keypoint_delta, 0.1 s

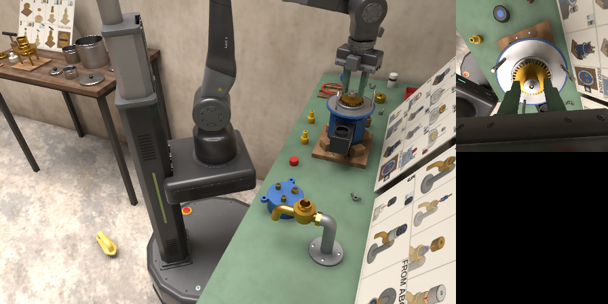R 327 493 892, 0 100 0, 76 0 -65, 35. Base. Camera 1459, -4 61 79, 100 6 0

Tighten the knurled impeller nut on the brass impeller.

R500501500488499476512499524 B500500500
